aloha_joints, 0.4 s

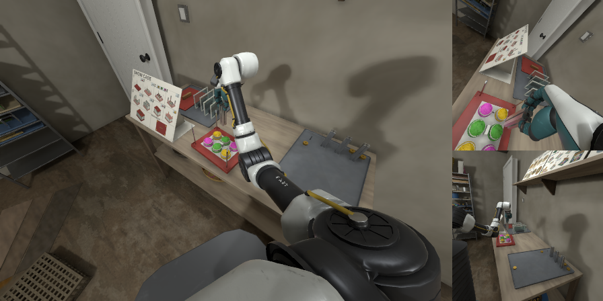R joints 52 12 89 17 -102 -6, 613 -297 255, 1 -1 -100, 99 14 1, 21, tips 15 29 124, 23 64 126, 7 64 126, -10 42 59, -21 41 54. Torso joints 359. Base. Camera 78 -40 637, 58 -30 -76, -45 -89 1
[0.902, 0.216, 1.558, 0.293, -1.781, -0.110, 0.21, 0.015, 0.029, 0.124, 0.023, 0.064, 0.126, 0.007, 0.064, 0.126, -0.010, 0.042, 0.059, -0.021, 0.041, 0.054, 0.359, 0.000, 0.000, 0.000]

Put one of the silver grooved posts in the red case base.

[1.030, -0.004, 1.404, 0.162, -1.769, -0.205, 0.06, 0.016, 0.034, 0.123, 0.023, 0.062, 0.125, 0.006, 0.061, 0.125, -0.010, 0.042, 0.059, -0.021, 0.041, 0.054, 0.359, 0.000, 0.000, 0.000]
